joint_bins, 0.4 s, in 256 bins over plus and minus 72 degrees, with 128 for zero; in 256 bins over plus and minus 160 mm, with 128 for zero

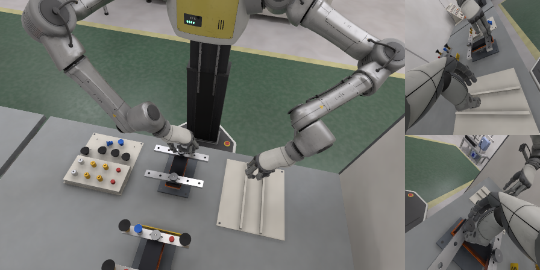R joints 88 37 -125 97 -18 15 83, 495 3 107, 1 0 -100, -24 97 0, 36, tips 14 24 134, 26 77 135, 7 77 135, -11 44 71. L joints 36 73 -54 116 87 -43 -27, 540 295 134, 0 0 -100, -37 93 0, 40, tips 14 -23 134, 26 -79 135, 7 -79 135, -11 -43 71. Torso joints 890. Base. Camera 968 138 860, -59 -8 -80, -20 98 5

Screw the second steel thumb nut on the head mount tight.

129 110 132 96 114 190 82 89 128 128 128 128 128 128 128 128 128 128 128 128 128 128 128 128 128 128 128 97 128 128 128 128 128 128 128 128 128 128 128 128 128 128 128 128
